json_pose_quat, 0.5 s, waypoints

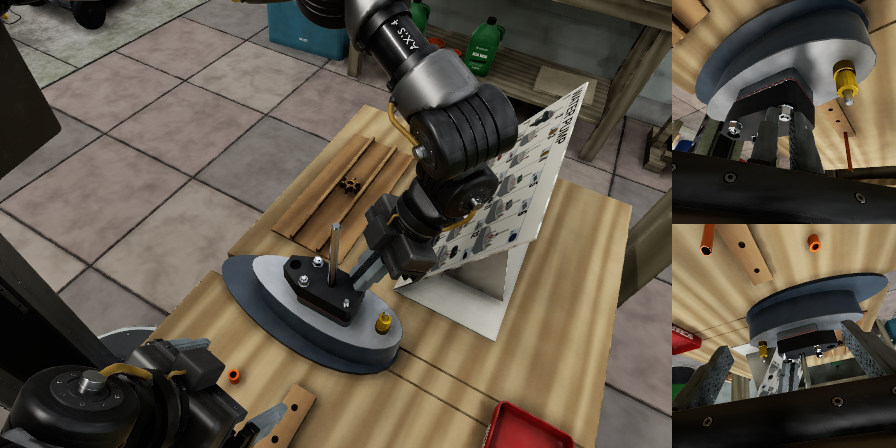R 466 -7 991, 17 56 -81, -96 29 0, 110. L 552 200 946, -38 -27 -88, 58 -82 0, 12. Base. Camera 602 -128 1468, -18 61 -77, 94 34 5
{"right": {"position": [0.466, -0.007, 0.991], "rotation": [0.249, -0.565, 0.765, 0.183], "gripper": 0.110}, "left": {"position": [0.552, 0.200, 0.946], "rotation": [0.075, 0.925, 0.292, -0.231], "gripper": 0.012}, "base": [0.000, 0.000, 0.000]}

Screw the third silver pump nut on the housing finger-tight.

{"right": {"position": [0.466, -0.007, 0.992], "rotation": [0.250, -0.566, 0.764, 0.183]}, "left": {"rotation": [0.027, 0.965, 0.099, -0.240], "gripper": 0.000}}
